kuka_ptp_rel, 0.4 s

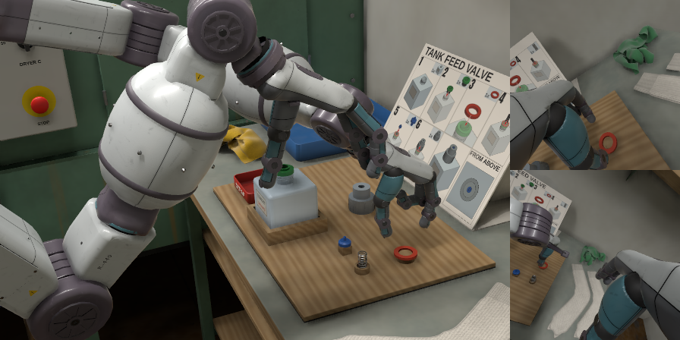R joints 38 -23 -10 128 -27 -111 -7, 601 -33 324, 1 0 -100, 100 0 1, 119, tips 21 -13 152, 30 130 154, 6 130 155. L joints 81 39 -84 88 35 -63 71, 813 172 88, -1 -1 -100, -99 -15 1, 36, tips 21 -19 153, 22 -96 155, 8 -54 92. Torso joints 520. Base. Camera 388 -864 732, 13 89 -43, 98 -18 -7

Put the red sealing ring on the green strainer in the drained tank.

R: PTP_REL {A1 0.00, A2 0.01, A3 0.04, A4 -0.07, A5 0.03, A6 0.04, A7 0.01}
L: PTP_REL {A1 -1.24, A2 -0.84, A3 0.01, A4 -1.71, A5 -1.06, A6 1.23, A7 0.14}
L: GRIP(36.4)
